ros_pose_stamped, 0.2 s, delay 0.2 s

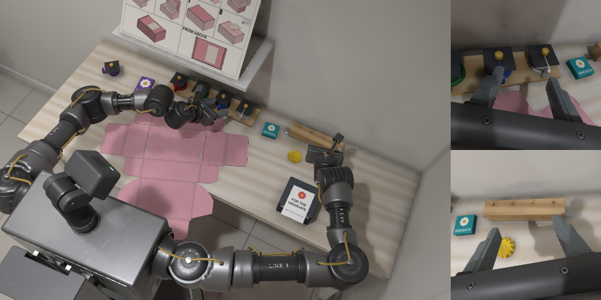R 636 -484 917, 76 11 -65, 14 -99 0, 72. L 670 -91 889, 75 -38 -54, -45 -89 0, 60. Camera -146 -412 2138, 46 16 -87, 38 -93 3
right_pose: {position: {x: 0.6360, y: -0.4838, z: 0.9174}, orientation: {x: -0.905, y: -0.061, z: -0.420, w: 0.030}}
right_gripper: {position: 0.0718}
left_pose: {position: {x: 0.6699, y: -0.0909, z: 0.8887}, orientation: {x: 0.854, y: -0.205, z: 0.464, w: 0.111}}
left_gripper: {position: 0.0598}

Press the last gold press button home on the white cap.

right_pose: {position: {x: 0.6362, y: -0.4836, z: 0.9171}, orientation: {x: -0.905, y: -0.061, z: -0.420, w: 0.030}}
right_gripper: {position: 0.0910}
left_pose: {position: {x: 0.6450, y: -0.0350, z: 0.8945}, orientation: {x: 0.856, y: -0.126, z: 0.497, w: 0.074}}
left_gripper: {position: 0.0870}
